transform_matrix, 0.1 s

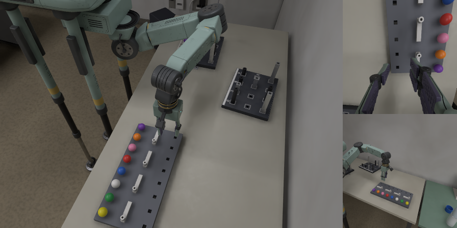R 499 -307 124, 0 1 -100, -100 4 0, 44. Base. Camera 667 -814 876, -19 60 -78, 96 28 -1
matrix: -0.039 -0.999 0.005 0.499 -0.999 0.039 0.005 -0.307 -0.005 -0.004 -1.000 0.124; gripper: 0.044
base: 0.000 0.000 0.000

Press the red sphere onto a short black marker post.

matrix: -0.035 -0.999 0.000 0.458 -0.999 0.035 0.002 -0.342 -0.002 0.000 -1.000 0.114
